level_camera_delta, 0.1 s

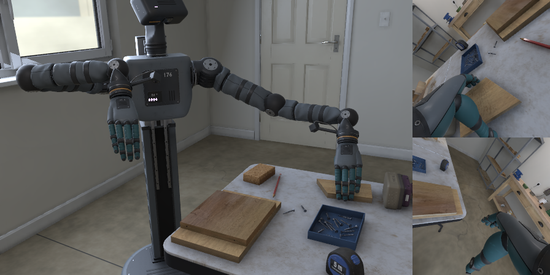R -207 319 917, 0 100 0, 26 0 -97, 96, tips 15 -12 123, 21 106 124, 4 106 125, -13 107 122, -28 104 102. L 394 507 1015, 6 100 -5, 35 2 93, 96, tips 15 19 119, 21 -113 120, 4 -113 121, -12 -115 118, -28 -111 97. Camera 520, -1 31 95, 100 4 0

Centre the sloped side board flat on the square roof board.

R500500500500500500500t500500500 L500500500t500490505i500509505m500511504r500512504l500509507
